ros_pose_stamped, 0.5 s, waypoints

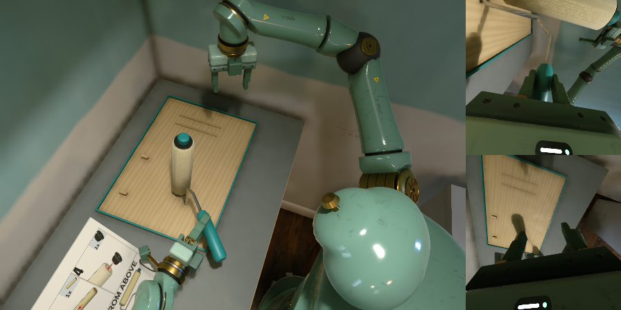R 562 -312 302, 0 0 -100, -75 -66 0, 70. L 444 -2 152, 5 -99 -11, -7 -12 99, 31. Base. Camera 271 217 911, 24 -48 -84, -86 -51 5
right_pose: {position: {x: 0.5622, y: -0.3116, z: 0.3023}, orientation: {x: 0.912, y: -0.411, z: -0.001, w: 0.000}}
right_gripper: {position: 0.0699}
left_pose: {position: {x: 0.4443, y: -0.0024, z: 0.1525}, orientation: {x: 0.747, y: -0.011, z: 0.043, w: 0.664}}
left_gripper: {position: 0.0313}
base: {forward: 0.0000, left: 0.0000, turn_left: 0.000}

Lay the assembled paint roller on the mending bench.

right_pose: {position: {x: 0.5620, y: -0.3118, z: 0.3022}, orientation: {x: 0.912, y: -0.411, z: -0.001, w: 0.000}}
left_pose: {position: {x: 0.4484, y: 0.0326, z: 0.1186}, orientation: {x: 0.852, y: -0.184, z: 0.154, w: 0.464}}
left_gripper: {position: 0.0212}
